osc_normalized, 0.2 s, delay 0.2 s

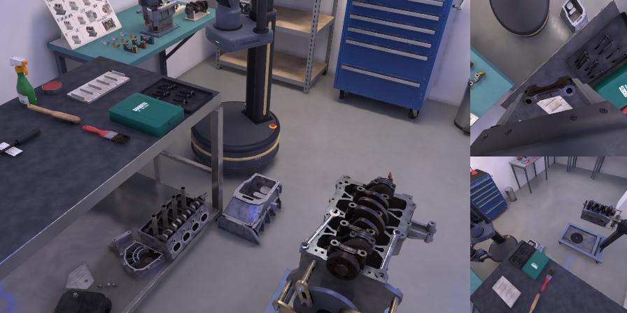R 573 153 1082, 0 0 -100, -6 100 0, 95. Base. Camera 1331 2173 1864, -42 -69 -60, -86 51 2

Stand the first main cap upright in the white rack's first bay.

[0.011, 0.000, -0.006, 0.000, 0.000, 0.000, -0.54, 0.243, 0.019, -0.040]
